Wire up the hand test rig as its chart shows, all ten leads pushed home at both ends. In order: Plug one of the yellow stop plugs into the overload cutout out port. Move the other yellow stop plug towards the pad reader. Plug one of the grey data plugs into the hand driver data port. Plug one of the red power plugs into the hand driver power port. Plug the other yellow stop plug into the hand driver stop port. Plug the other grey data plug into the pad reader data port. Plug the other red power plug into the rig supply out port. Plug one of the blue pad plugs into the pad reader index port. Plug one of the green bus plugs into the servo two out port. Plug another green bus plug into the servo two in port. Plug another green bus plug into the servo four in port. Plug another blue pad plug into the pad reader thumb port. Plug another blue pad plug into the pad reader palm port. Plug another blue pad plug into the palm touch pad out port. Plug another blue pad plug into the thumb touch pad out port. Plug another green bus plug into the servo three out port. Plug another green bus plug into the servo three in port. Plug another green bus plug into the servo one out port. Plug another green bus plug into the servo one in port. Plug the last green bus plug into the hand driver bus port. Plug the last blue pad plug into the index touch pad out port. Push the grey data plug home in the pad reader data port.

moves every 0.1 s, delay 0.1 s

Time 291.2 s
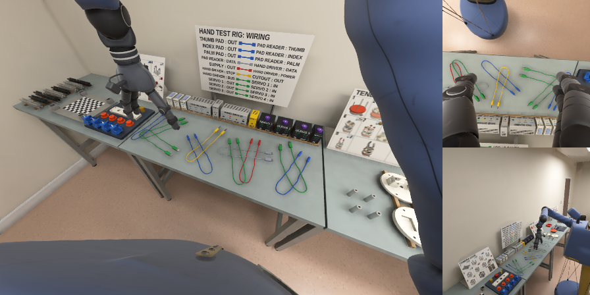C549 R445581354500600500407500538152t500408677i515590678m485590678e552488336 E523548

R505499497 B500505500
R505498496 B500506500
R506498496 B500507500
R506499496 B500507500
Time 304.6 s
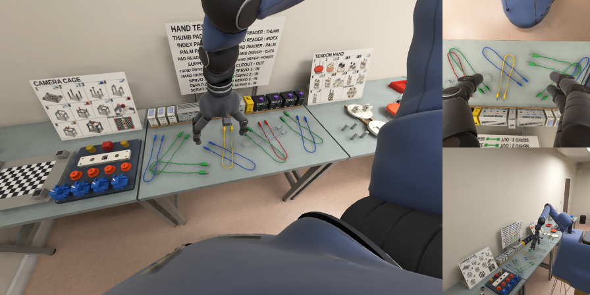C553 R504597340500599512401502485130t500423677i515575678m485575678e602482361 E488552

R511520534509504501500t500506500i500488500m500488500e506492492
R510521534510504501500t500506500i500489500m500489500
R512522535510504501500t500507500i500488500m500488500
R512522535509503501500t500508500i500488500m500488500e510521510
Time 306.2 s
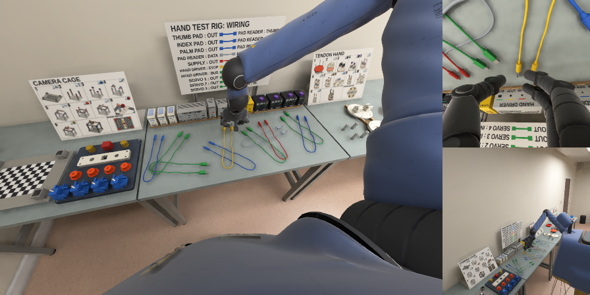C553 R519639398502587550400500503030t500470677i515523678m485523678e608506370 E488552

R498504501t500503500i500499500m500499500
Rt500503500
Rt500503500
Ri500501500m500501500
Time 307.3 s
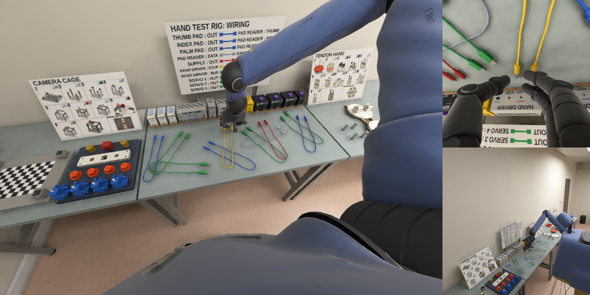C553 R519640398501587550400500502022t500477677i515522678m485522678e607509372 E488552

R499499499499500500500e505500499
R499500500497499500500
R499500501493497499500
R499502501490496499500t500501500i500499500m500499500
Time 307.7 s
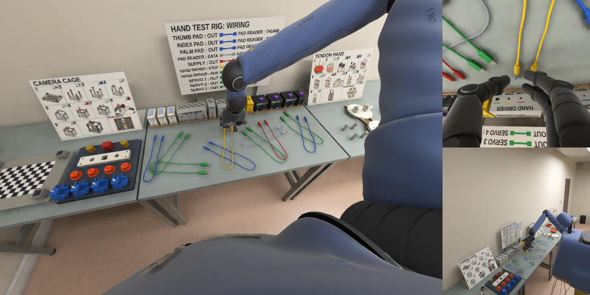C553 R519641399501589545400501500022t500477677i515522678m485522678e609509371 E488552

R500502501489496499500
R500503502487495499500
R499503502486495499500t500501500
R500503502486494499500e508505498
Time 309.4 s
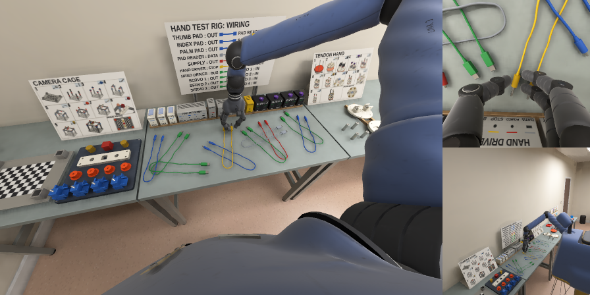C553 R519647400500600500402500481018t500479677i515520678m485520678e613514371 E488552

R501504499
R500504499
R500504499
R500503499
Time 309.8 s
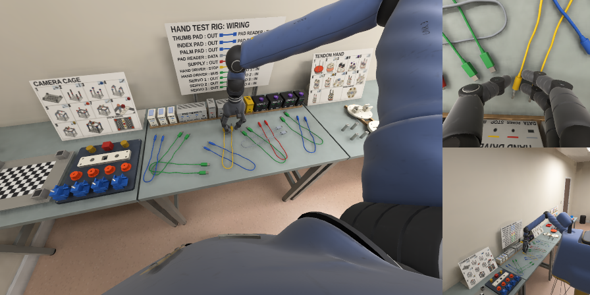C553 R519650400501600500402501481018t500479677i515520678m485520678e612515372 E488552

R499502499
hold
R499500499
R499502499
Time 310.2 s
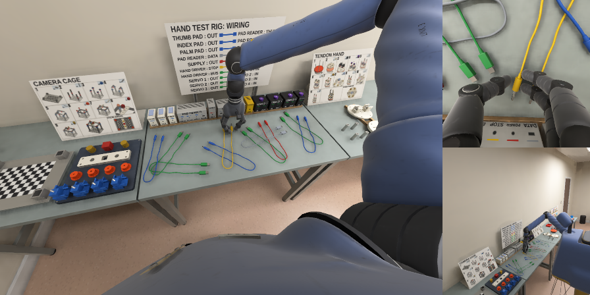C553 R519651400500600500402501481018t500479677i515520678m485520678e612516372 E488552

R499502499
R499499499
hold
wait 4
Rt500503500i500498500m500498500
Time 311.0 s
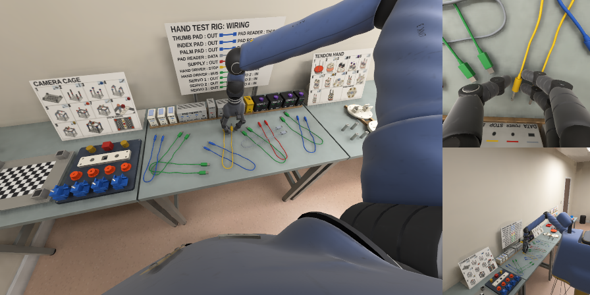C553 R519652400501600500402501481018t500479677i515520678m485520678e612517373 E488552

Rt500505500i500495500m500495500
Rt500505500
Rt500505500i500495500m500495500
Rt500505500i500495500m500495500
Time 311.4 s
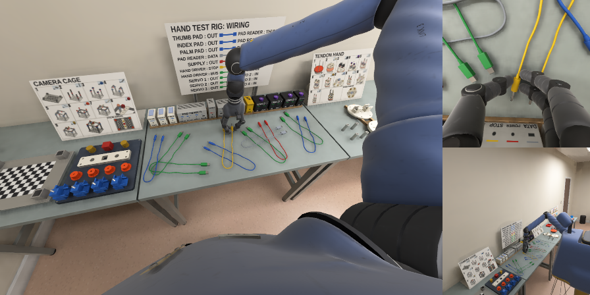C553 R519652400501600500402501481010t500483677i515516678m485516678e612517373 E488552

Rt500500499i500495500m500499500
Rt500505498i500496498m500496498
Rt500512495i500492496m500491496
Rt500518493i500488495m500487495
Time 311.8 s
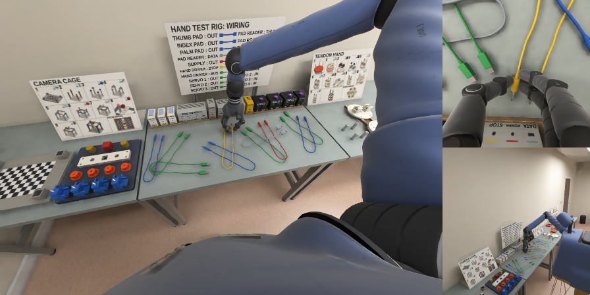C553 R519652400501600500402501481006t500485676i515513678m485514678e612517373 E488552

Rm500487495
hold
hold
R499496499
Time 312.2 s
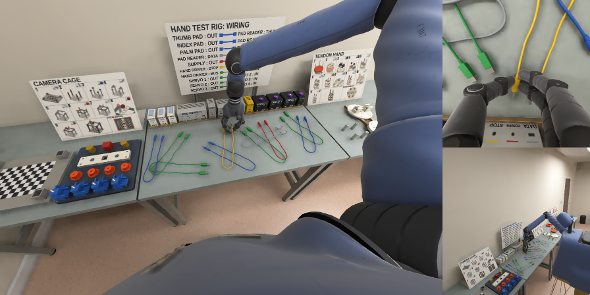C553 R519652400500600500402501481005t500486676i515513678m485514678e612517373 E488552

R499493498
R500487499
R501481500
R506480501
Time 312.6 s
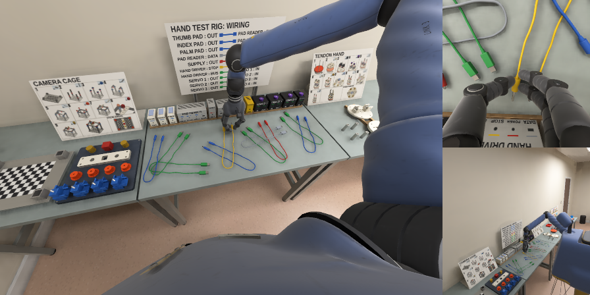C553 R519648400500600501402500481005t500487676i515513678m485514678e612515372 E488552

R513484503500498500500
R520490506500496500500
R525495507500496499500e518498490
R527497507500496499500
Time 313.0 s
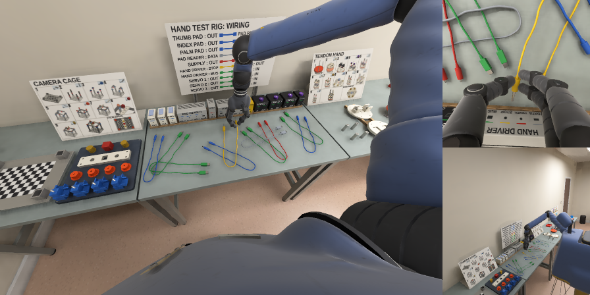C553 R527642403500600501403500478005t500487676i515513678m485514678e618513368 E488552

R527496507500495500500
R527497508500495500500e520501490
R528498508500495499500
R527497509500495499500
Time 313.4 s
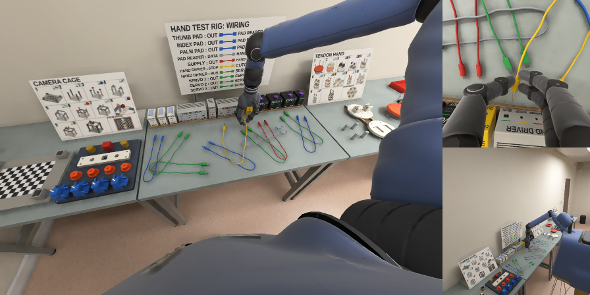C553 R540642407500600500405500469005t500487676i515513678m485514678e629512362 E488552

R526497509500496499500
R521498513500497500500e511502494
R515501518501498500500
R508503519501499499500
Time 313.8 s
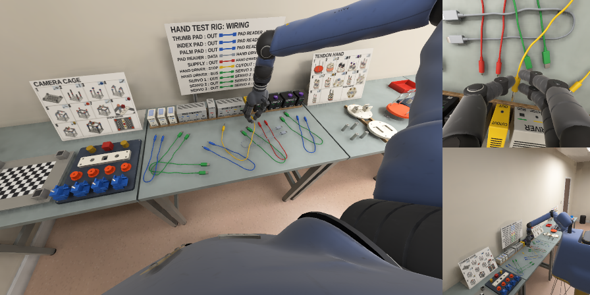C553 R549642412500600500406500465005t500487676i515513678m485514678e634513359 E488552

R502504518
R499503515
R500501509e499510504
R500500504
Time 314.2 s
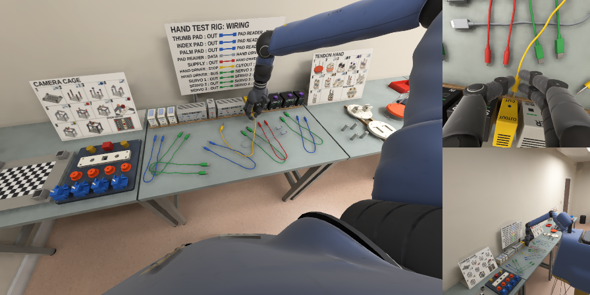C553 R551644420501600500406501465005t500487676i515513678m485514678e632515361 E488552

R500499500
hold
hold
hold
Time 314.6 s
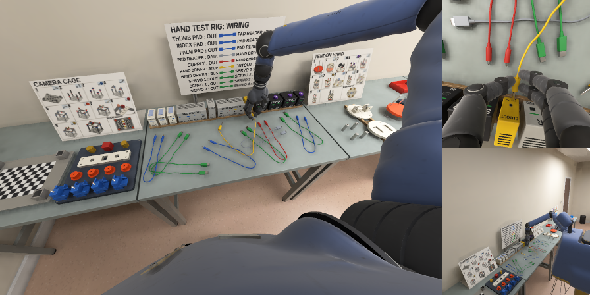C553 R551644421501600501406501465005t500487676i515513678m485514678e632516362 E488552

hold
hold
hold
hold
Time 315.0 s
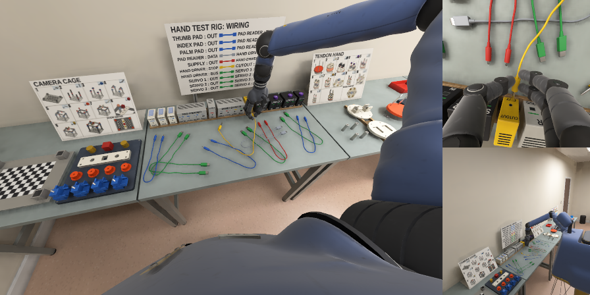C553 R551644421501600501406501465005t500487676i515513678m485514678e632516362 E488552

hold
hold
hold
hold
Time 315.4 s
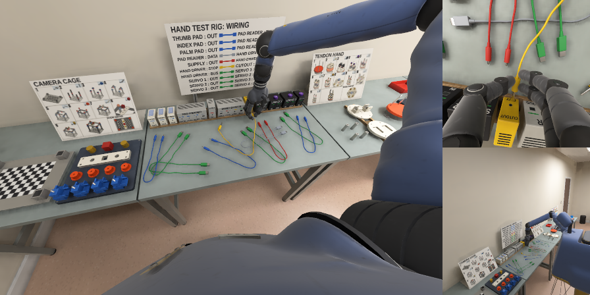C553 R551644421501600501406501465005t500487676i515513678m485514678e632516362 E488552

hold
hold
hold
hold
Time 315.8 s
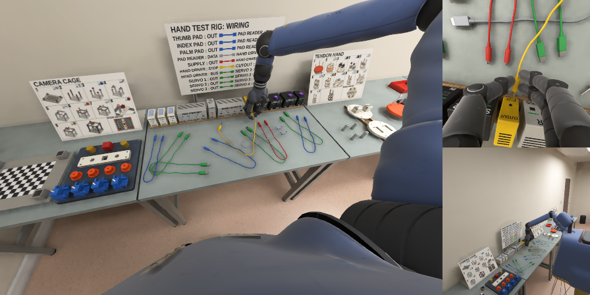C553 R551644421501600501406501465005t500487676i515513678m485514678e632516362 E488552

hold
hold
hold
hold
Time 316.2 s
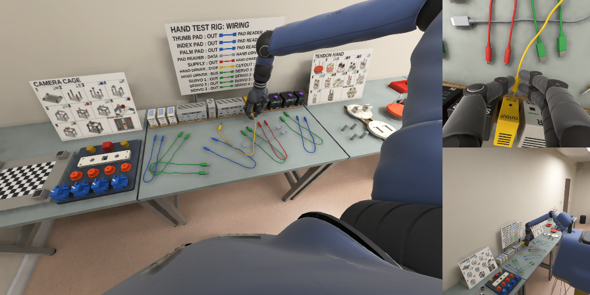C553 R551644421501600501406501465004t500487676i515513678m485514678e632516362 E488552

hold
hold
hold
hold
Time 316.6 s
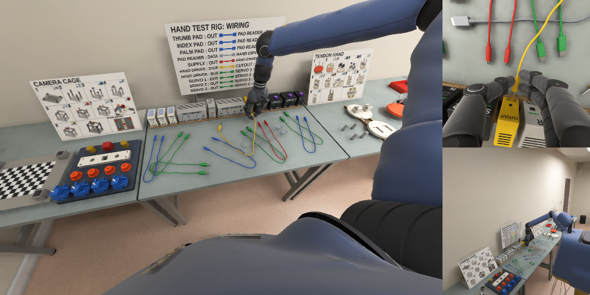C553 R551644421501600501406501465004t500487676i515513678m485514678e632516362 E488552

hold
hold
hold
hold
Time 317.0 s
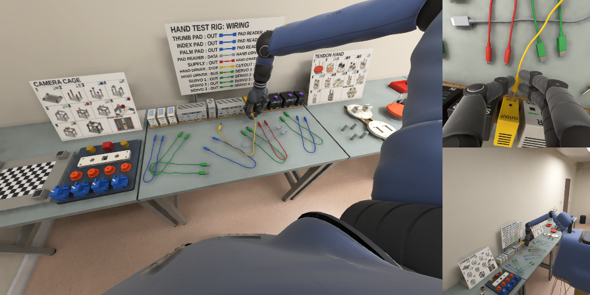C553 R551644421501600501406501465004t500487676i515513678m485514678e632516362 E488552

hold
hold
hold
hold
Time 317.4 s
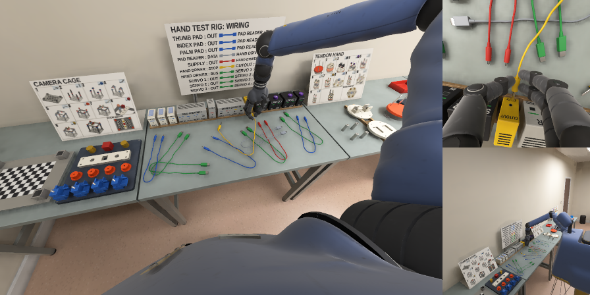C553 R551644421501600501406501465004t500487676i515513678m485514678e632516362 E488552

hold
hold
hold
hold
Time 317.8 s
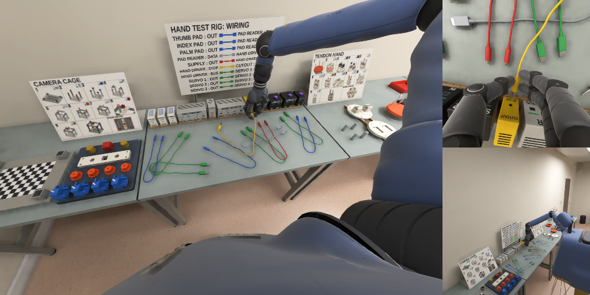C553 R551644421501600501406501465004t500487676i515513678m485514678e632516362 E488552

hold
hold
hold
hold
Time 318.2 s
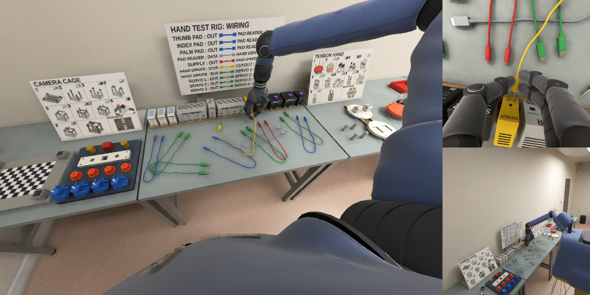C553 R551644421501600501406501465004t500487676i515513678m485514678e632516362 E488552

hold
hold
hold
hold
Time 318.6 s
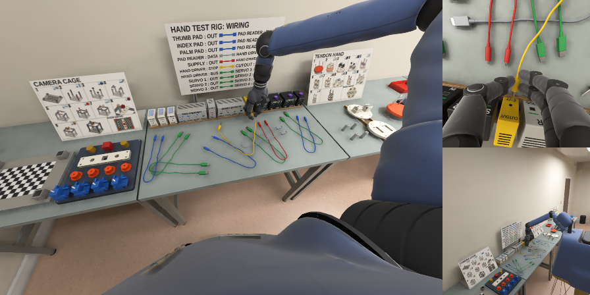C553 R551644421501600501406501465004t500487676i515513678m485514678e632516362 E488552

hold
hold
hold
hold
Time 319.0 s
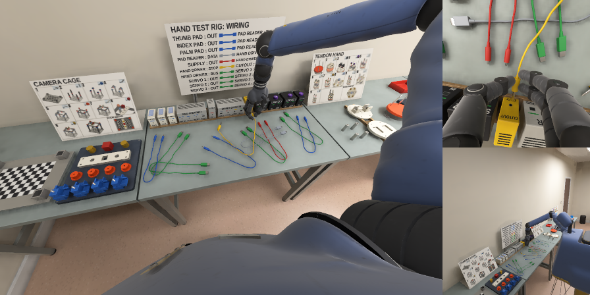C553 R551644421501600501406501465004t500487676i515513678m485514678e632516362 E488552

hold
hold
hold
hold
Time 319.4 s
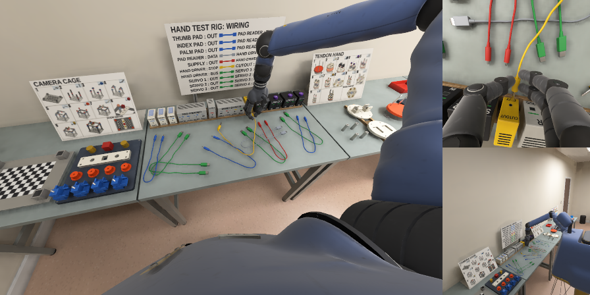C553 R551644421501600501406501465004t500487676i515513678m485514678e632516362 E488552

hold
hold
hold
hold
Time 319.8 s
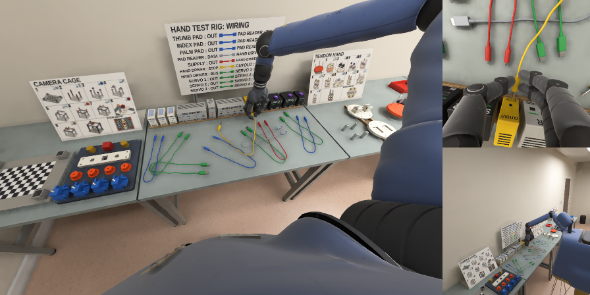C553 R551644421501600501406501465004t500487676i515513678m485514678e632516362 E488552

hold
hold
hold
hold
